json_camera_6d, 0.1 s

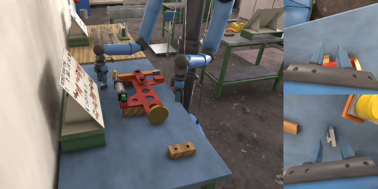R -273 -97 1464, 0 84 54, 69 39 -61, 46. L 205 19 1204, -1 85 53, -16 53 -84, 33. Base. Camera 765, 0 -84 -54
{"right": {"position": [-0.273, -0.097, 1.464], "rotation": [0.724, -0.368, 0.584, 0.690, 0.390, -0.610], "gripper": 0.046}, "left": {"position": [0.205, 0.019, 1.204], "rotation": [0.988, 0.089, -0.130, -0.157, 0.526, -0.836], "gripper": 0.033}, "base": [0.000, 0.000, 0.000]}

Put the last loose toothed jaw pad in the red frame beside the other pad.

{"right": {"position": [-0.272, -0.093, 1.466], "rotation": [0.724, -0.366, 0.585, 0.690, 0.391, -0.609], "gripper": 0.046}, "left": {"position": [0.205, 0.019, 1.204], "rotation": [0.988, 0.089, -0.130, -0.157, 0.526, -0.836], "gripper": 0.033}, "base": [0.000, 0.000, 0.001]}
